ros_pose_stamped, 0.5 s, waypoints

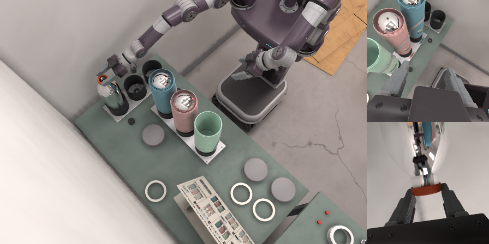R 825 -373 335, 92 -22 -33, 23 97 0, 50. L 426 94 494, 23 -57 -79, -93 -38 0, 72. Base. Camera 996 411 1574, -22 -27 -94, -71 70 -4
right_pose: {position: {x: 0.8248, y: -0.3735, z: 0.3355}, orientation: {x: 0.097, y: 0.811, z: -0.067, w: 0.573}}
right_gripper: {position: 0.0497}
left_pose: {position: {x: 0.4256, y: 0.0936, z: 0.4939}, orientation: {x: 0.784, y: -0.528, z: 0.270, w: 0.181}}
left_gripper: {position: 0.0717}
base: {forward: 0.0000, left: 0.0000, turn_left: 0.000}

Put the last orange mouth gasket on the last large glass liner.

right_pose: {position: {x: 0.8230, y: -0.3726, z: 0.3366}, orientation: {x: 0.097, y: 0.811, z: -0.067, w: 0.573}}
right_gripper: {position: 0.0394}
left_pose: {position: {x: 0.4254, y: 0.0938, z: 0.4940}, orientation: {x: 0.784, y: -0.528, z: 0.271, w: 0.181}}
